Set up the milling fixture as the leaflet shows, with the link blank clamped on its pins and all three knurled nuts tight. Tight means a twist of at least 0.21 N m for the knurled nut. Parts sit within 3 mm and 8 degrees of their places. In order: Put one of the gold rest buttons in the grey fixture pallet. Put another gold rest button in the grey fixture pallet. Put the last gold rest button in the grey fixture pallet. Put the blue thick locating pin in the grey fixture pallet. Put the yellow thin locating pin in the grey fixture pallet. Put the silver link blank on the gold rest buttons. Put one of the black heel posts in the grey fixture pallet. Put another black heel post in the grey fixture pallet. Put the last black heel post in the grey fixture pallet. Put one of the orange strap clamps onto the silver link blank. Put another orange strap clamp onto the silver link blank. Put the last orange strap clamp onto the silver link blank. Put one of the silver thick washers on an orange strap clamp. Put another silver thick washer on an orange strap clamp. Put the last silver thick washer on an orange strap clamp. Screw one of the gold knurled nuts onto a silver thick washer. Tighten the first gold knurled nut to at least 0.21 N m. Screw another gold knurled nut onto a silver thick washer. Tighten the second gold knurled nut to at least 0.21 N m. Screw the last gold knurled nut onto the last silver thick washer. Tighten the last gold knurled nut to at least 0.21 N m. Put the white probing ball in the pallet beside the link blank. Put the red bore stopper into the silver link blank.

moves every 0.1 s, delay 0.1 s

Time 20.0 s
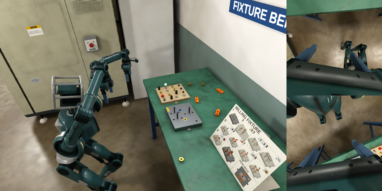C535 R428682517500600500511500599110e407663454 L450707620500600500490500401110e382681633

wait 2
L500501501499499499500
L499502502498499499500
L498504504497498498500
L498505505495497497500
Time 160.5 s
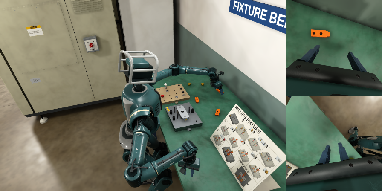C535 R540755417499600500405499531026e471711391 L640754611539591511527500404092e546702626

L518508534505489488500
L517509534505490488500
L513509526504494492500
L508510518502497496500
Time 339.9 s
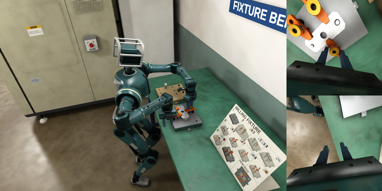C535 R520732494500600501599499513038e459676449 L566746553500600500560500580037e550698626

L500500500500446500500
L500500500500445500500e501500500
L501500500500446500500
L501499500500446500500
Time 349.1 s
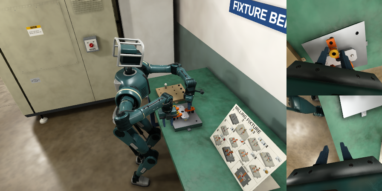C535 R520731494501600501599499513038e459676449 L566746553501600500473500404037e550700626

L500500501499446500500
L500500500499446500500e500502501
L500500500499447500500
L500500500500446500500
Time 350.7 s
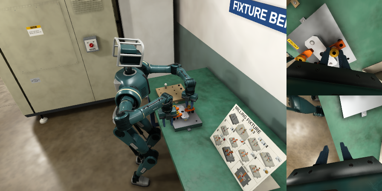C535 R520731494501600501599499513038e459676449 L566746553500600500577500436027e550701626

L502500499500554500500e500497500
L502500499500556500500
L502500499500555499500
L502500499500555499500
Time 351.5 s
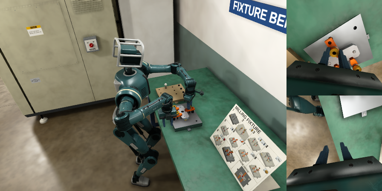C535 R519732494501600501599499513038e459677449 L566746553500600500438500421027e550699626

L502500499500555499500
L502500499500555499500e500497499
L502500499500554499500
L503500500500555499500
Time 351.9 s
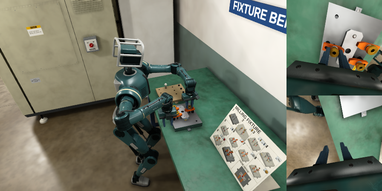C535 R520731494501600501599499513038e459676449 L565746553500600500401500487027e550699626

L503500500500556499500
L503500499500555499500
L503500499500555499500e500497500
L503500499500554499500
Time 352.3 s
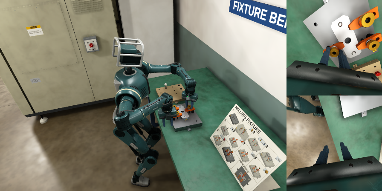C535 R519731494501600501599499513038e459676449 L565746553500600500420500561027e550699626

L503500499500555499500
L503500499500555499500
L503500499500555499500e501497501
L503500499500555499500
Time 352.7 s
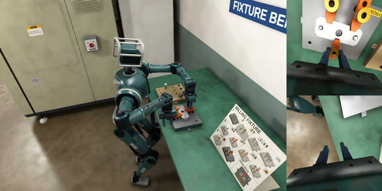C535 R519731494501600501599499513038e459676449 L565746553500600500485500599027e550699626

L504500499500556499500
L504500499499555499500
L504500499499555499500e501498501
L504500499500554499500e500497499
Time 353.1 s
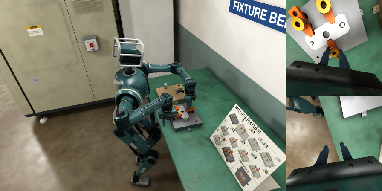C535 R519731494501600501599499513038e459676449 L565746553500600500560500580027e550699626

L504500498500551499500e500498499
L503500498499534499500e500498499
hold
hold
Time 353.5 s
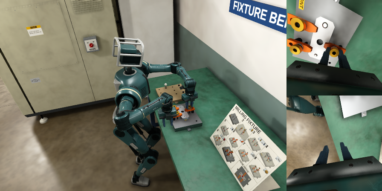C535 R519731494501600501599499513038e459676449 L565747553500600500594500535027e550698626

hold
L503500498499501499515
L503500498499501499510
L502500499500500500500
hold
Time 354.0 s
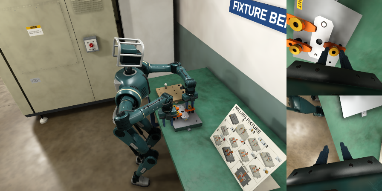C535 R520732494500600501599499513038e459676449 L566747553501600500594500534037e550697626

L500499501500488500500
L500500500500468500500
L500500500500452500500
L500500499499447500500e501501500
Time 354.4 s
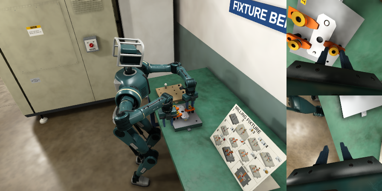C535 R520732494501600501599499513038e459676449 L566746553500600500585500552037e550698626

L500500500499447500500
L500500500500446500500
L500500500500446500500e500500500
L500500500500446500500
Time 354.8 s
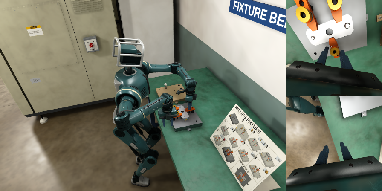C535 R520731494501600501599499513038e459676449 L566746553500600500525500597037e550699626

L500500501500446500500
L500501500500446500500e500499500
L500500500499446500500
L500500500499445500500
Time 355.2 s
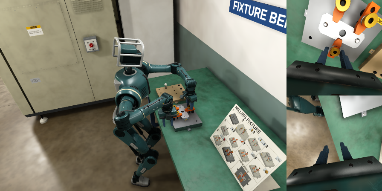C535 R520731494500600501599499513038e459676449 L566747553501600500451500587037e550699626

L500500500500447500500
L500500500500447500500e500499500
L499500500500446500500
L500500500499446500500
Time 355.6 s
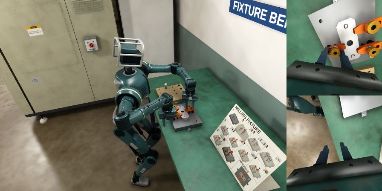C535 R520732494500600501599499513038e459676449 L566746553501600500404501528037e550699626

L500500500499446501500
L500500500499445501500e500501501
L500501500500446500500
L500500500500447500500
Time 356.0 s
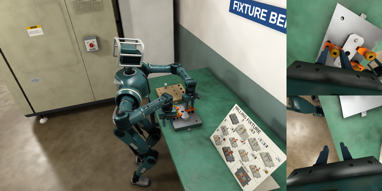C535 R520731494501600501599499513038e459676449 L566746553501600500412500452037e550700626

L500500500500447500500e500500499
L500500500500446500500
L500500500499446500500
L500501500499446500500e500501502
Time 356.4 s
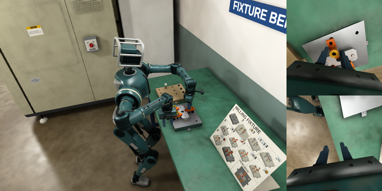C535 R520732494500600501599499513038e459676449 L566746553501600500470501405037e550700626

L500500501500457500500
L500499500500479500500
hold
hold
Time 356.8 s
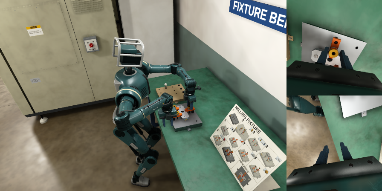C535 R520732494500600501599499513038e459676449 L566746553501600500527500404037e550700626

L500501500500500500463
hold
hold
L500500498
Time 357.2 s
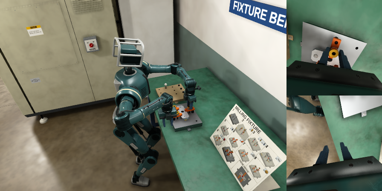C535 R520731494501600501599499513038e459676449 L566747553501600500528500404028e550700626

hold
hold
L500500498500512500500
L500500498500533500500
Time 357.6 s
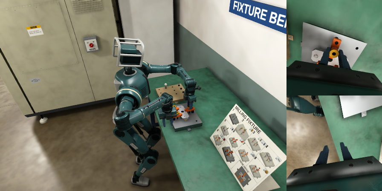C535 R520731494501600501599499513038e459676449 L566747553501600500527500404027e550700626

L500500498500549500500
L500500499500555500500
L500500499500556500500e500497501
L500500500501556500500
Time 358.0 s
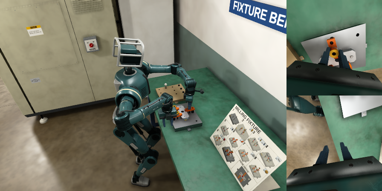C535 R520732494500600501599499513038e459676449 L566747553501600500460500408027e550700626

L500500500501555500500
L500499500501555500500
L501499501501554500500e500497500
L501500501501555499500
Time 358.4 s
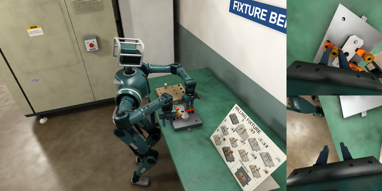C535 R520732494500600501599499513038e459676449 L566747552500600499407500464027e550700626

L502500501501555499500
L502500502501555499500
L503500502501555499500e500496502
L503500502501554499500
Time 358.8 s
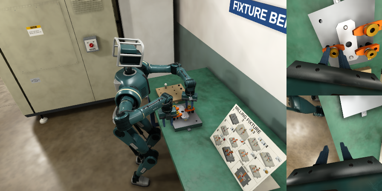C535 R519731494501600501599499513038e459676449 L565747552500600499409500541027e550700626

L504500502500554499500
L504500501500554499500
L505500501500555499500e501496501
L505500501500555498500
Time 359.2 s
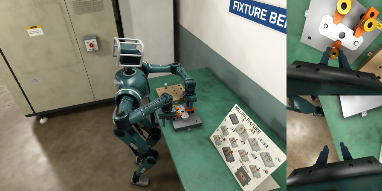C535 R519731494501600501599499513038e459676449 L564747553499600500464500593027e550699626

L505500500500555498500
L505500500500556498500
L503500499500545499500
L501500500500523500500
